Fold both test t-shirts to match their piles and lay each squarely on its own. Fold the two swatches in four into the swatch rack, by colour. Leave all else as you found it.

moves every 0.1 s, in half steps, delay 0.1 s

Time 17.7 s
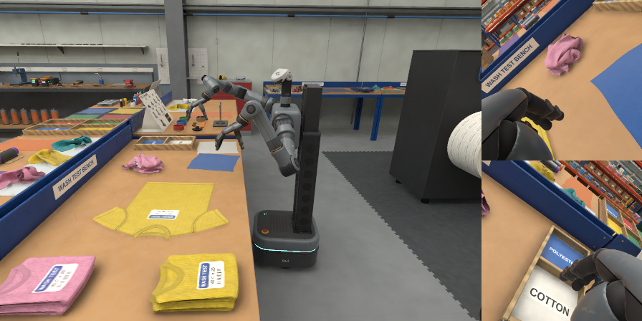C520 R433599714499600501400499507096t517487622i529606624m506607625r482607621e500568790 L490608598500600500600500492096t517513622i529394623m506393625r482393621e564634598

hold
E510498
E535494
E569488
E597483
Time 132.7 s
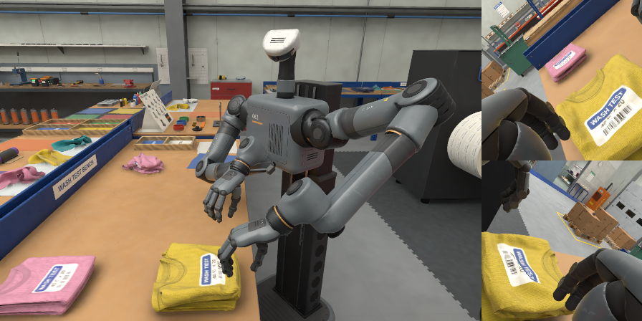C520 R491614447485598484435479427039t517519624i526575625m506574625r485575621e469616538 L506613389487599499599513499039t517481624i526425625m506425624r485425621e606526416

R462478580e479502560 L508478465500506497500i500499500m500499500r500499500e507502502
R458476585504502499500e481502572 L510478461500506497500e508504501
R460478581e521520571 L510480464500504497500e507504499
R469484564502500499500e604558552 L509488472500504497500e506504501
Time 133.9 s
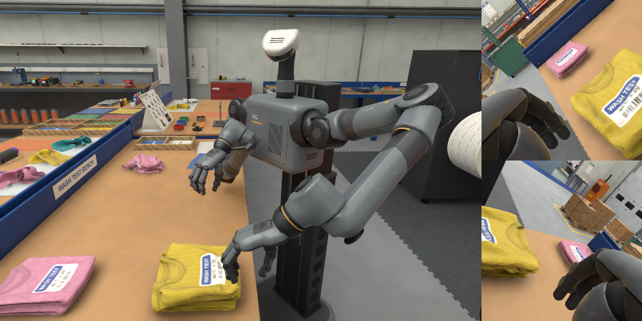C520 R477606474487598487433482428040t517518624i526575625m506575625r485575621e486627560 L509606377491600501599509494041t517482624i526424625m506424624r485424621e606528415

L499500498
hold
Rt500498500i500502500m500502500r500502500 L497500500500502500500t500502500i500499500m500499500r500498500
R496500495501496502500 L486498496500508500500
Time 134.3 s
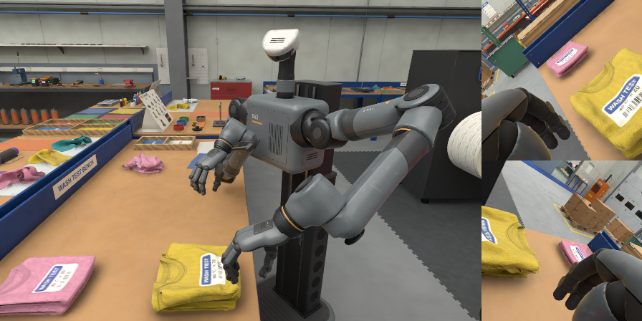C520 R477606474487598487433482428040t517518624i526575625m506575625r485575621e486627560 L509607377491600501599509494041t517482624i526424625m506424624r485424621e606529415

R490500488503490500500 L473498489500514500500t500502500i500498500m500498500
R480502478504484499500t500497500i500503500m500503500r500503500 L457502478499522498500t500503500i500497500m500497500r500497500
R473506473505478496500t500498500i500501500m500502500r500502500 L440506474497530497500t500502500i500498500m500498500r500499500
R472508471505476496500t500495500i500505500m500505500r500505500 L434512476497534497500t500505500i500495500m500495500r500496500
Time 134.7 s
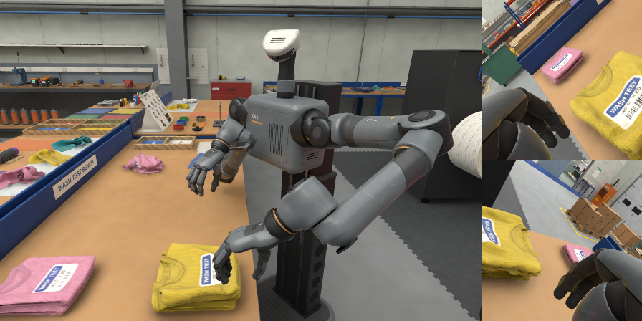C520 R475606472488599488438483423045t517516624i526578625m506578625r485578621e484627558 L504606375491600501598509483045t516484624i526422625m506422624r485422621e605546409

R473510473506476498500t500498500i500501500m500501500r500502500 L435512480497536497500t500502500i500498500m500498500r500498500
R476512476504476499500t500494500i501506500m500505500r499506500 L441512484497536497500t500506500i501495500m500495500r499494500
R478512476503476497500t500498500i500501500m500501500r500501500 L446510484497536497500t500502500i500499500m500499500r500498500
R480514478505474496500t500494500i501506500m500506500r499506500 L452514485497534497500t500506500i501494500m500494500r499494500
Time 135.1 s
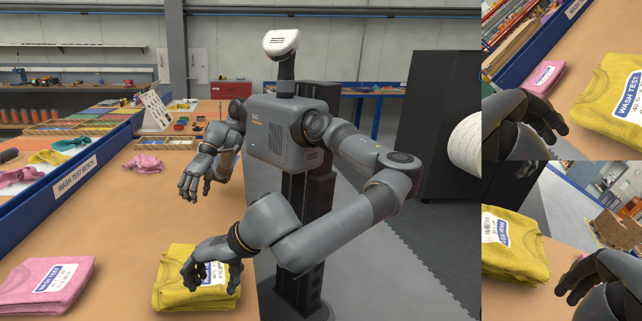C520 R469609465493599491455489412055t517511624i527583625m506583625r484583621e480625556 L489609369494600502589506454055t516489624i527418625m506417624r484417621e582566400

R481518479506474498500t500498500i500501500m500502500r500501500 L455516485496534498500t500502500i500498500m500498500r500499500
R483520483504476499500t500494500i501507500m500507500r499506500 L459518487496534498500t500506500i501494500m500494500r499494500
R486520483504476499500t500498500i500502500m500502500r500502500 L464520490497534497500t500502500i500498500m500498500r500499500
R487522484505476496500t500493500i501507500m500507500r499507500 L469522494497534497500t501507500i501494500m500494500r499494500
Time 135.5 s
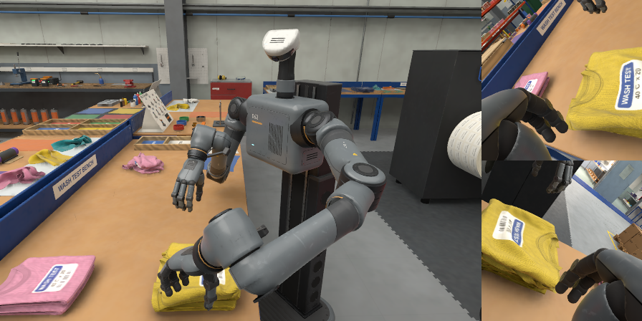C520 R465613461495600494470493405062t516507624i527586625m506586625r484586621e478624555 L480613366496600502576504435062t516493624i527414625m506414624r484414621e567568399

R490522485505476496500t500497500i500502500m500502500r500502500 L475522494497534497500t501502500i500498500m500498500r500498500
R493524488504476499500t500493500i501506500m500506500r499506500 L481524495497534497500t500507500i501493500m500493500r499493500
R494526489504478499500t500497500i500503500m500503500r500503500 L485524497496534498500t500502500i500498500m500498500r500497500
R498526491503482497500t501495500i500505500m500505500r500505500 L492524499496526498500t500505500i500495500m500495500r500495500
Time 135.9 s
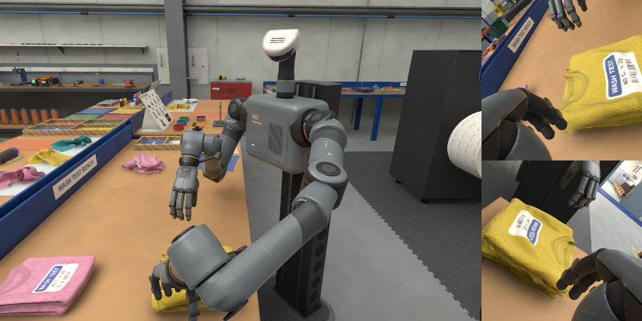C520 R463618457498600498490498401076t516500624i528593625m506593625r483593622e474623554 L474618365499600501554502416076t517500624i528407625m506407625r483407621e543568403

R501526492503488497500 L497526500499518498500
R501532492 L500532500
R502540493500498500500 L500538500
R501546494 L501544502
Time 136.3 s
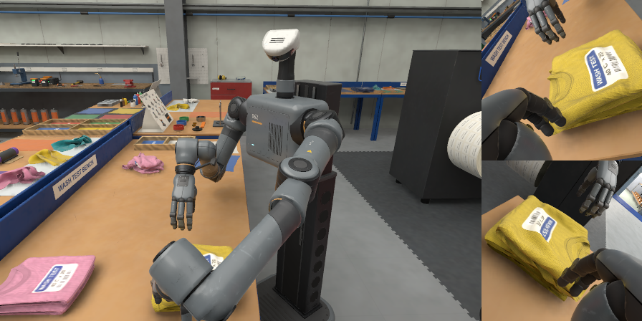C520 R463624456499600500497500400083t517497624i528597625m506597625r483597622e474622555 L473624365499600501544501410083t517503624i528404625m506404625r483404621e535569406

R499546496 L499546506
R499540498 L499540506
R500530500 L499530506
R500516500 L500518503
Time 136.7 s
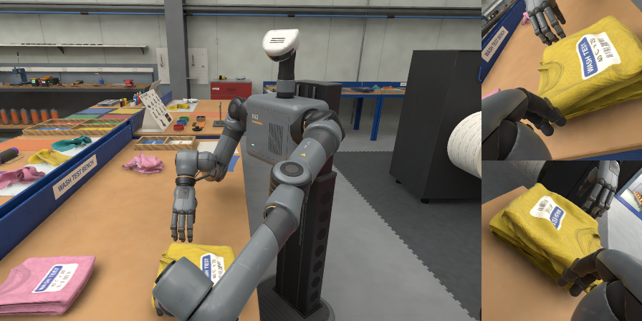C520 R463633455499600500498500400084t517496624i528597625m506597625r483597622e476624558 L473633366500600501544501410083t517503624i528404625m506404625r483404621e532572409

hold
hold
hold
R502498499 L500498503
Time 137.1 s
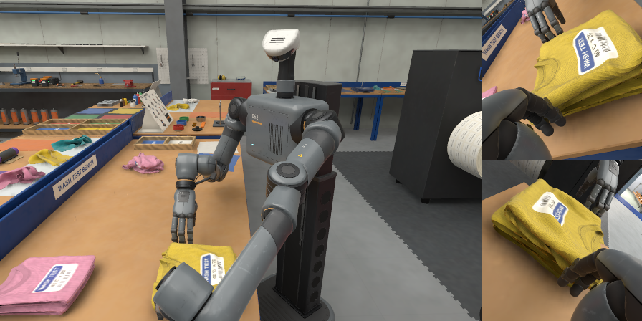C520 R463636455499600500498500400084t517496624i528597625m506597625r483597622e476624559 L473635366500600500544501410083t517503624i528404625m506404625r483404621e531573410

R502498493 L501498507
R503500487 L500498510
R502500486 L497498513
R502502486 L497498515
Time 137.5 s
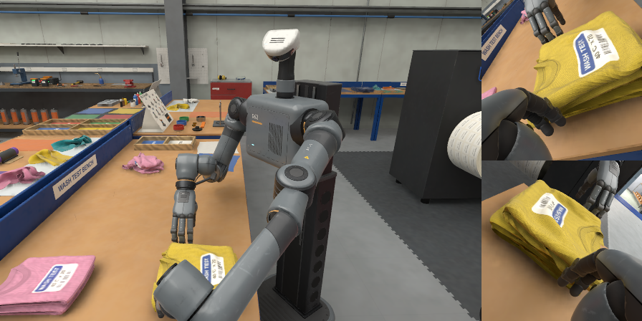C520 R463635453499600500498500400084t517496624i528597625m506597625r483597622e476624557 L473635368500600500544500410083t517503624i528404625m506404625r483404621e536574407

R500502487 L498498517
R502500486 L498500517
R503498485 L500500516
R503500485 L500500516
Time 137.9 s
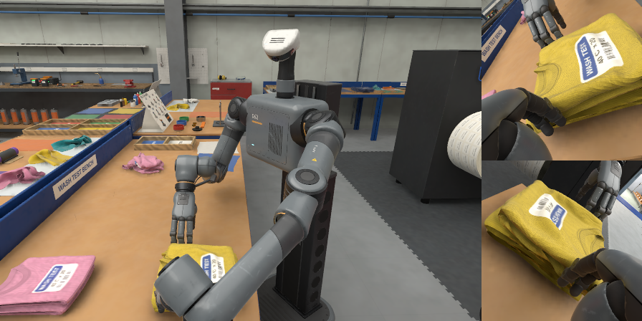C520 R463636450499600500498500400084t517496624i528597625m506597625r483597622e476623555 L472635371500600500544500410083t517503624i528404625m506404625r483404621e541575405

R502500486 L498498517
R500500487 L498500517
R500500487 L500500516
R501500489 L500500513
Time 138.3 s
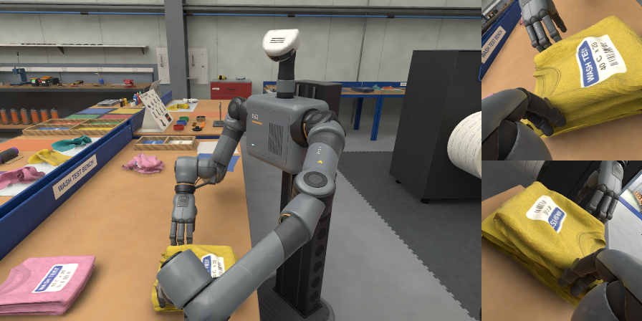C520 R464636447499600500498500400084t517496624i528597625m506597625r483597622e475623552 L472635374500600500544500410082t517503624i528404625m506404625r483404621e546576404

R501500492 L500502510
L499504506i500497499
Ri500504499m500501499
Ri501505499
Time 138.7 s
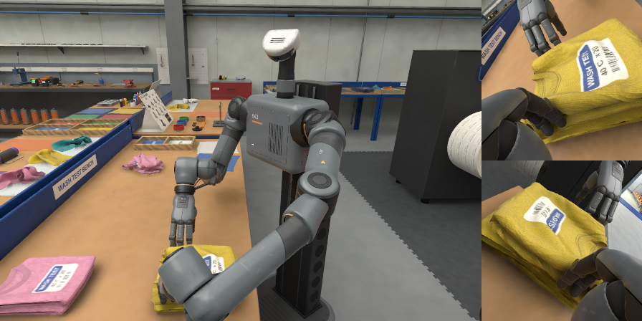C520 R464636446499600500498500400081t517496624i528593625m506596625r483597622e475622550 L472635376500600500544501410082t517503624i528405625m506404625r483404621e547576404

Ri501506499 Li500497500
Ri501507499m500502500
Lm500499500
Ri501507499 Li500499500
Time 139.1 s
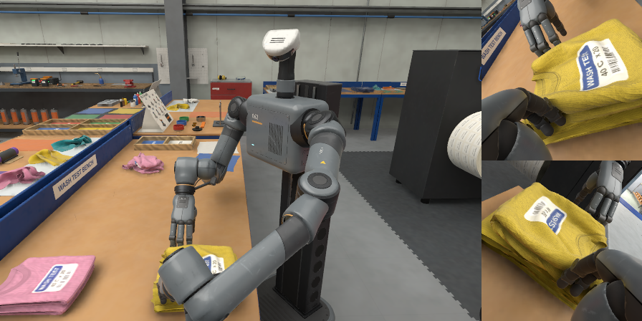C520 R464636445499600500498500400083t517496624i528595625m506597624r483597622e475623550 L472635377500600501544501410083t517503624i528403625m506404625r483404621e547576404

R500500497m500500501
Ri501506498
R500500503m500499500 L499500493
R499500511i501506498 L499500486i500500499
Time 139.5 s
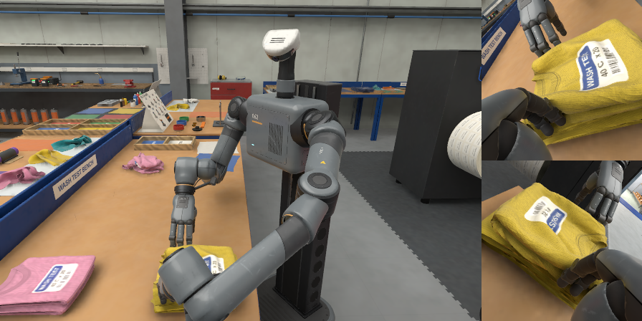C520 R464636445499600500498500400084t517496624i528596625m506597625r483597622e475622550 L472635376500600501544501410083t517503624i528403625m506403625r483404621e547576404

R497500518 L499500480i500501500
R498498522i500499501 L501496479i500501500
R497494525i500496501 L502492478
R497492525 L503492482i500501500
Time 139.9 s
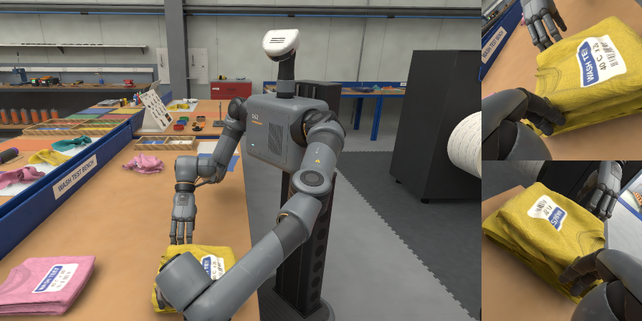C520 R463635449499600499498499400085t517496624i529600624m506596625r483597622e475623553 L472634372500600501544501410084t517503624i528403624m506403625r483404621e543575405

R500486523500502500500i500497501 L503486487499498498500
R500476523500506500500 L503478487499494498500
R500462523500506500500 L504462489500492500500
R500452523500506500500 L503452495500492500500
